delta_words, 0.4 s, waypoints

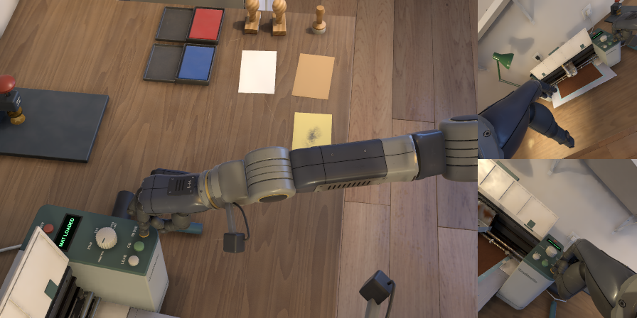R -174 963 613, -43 90 3, -90 -43 8, 0, tips 21 44 80, 17 48 125, 6 44 74, -10 40 66, -22 38 59. L 15 789 253, 0 100 0, 99 0 -14, 96, tips 15 12 123, 21 -106 124, 4 -106 125, -13 -107 122, -28 -104 102. Camera 1882, -2 79 61, 100 3 0

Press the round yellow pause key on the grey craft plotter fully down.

R right 19 up 58 near 1 tipright 1t500501501i500499500m500500500r500500500l500500500 L left 1
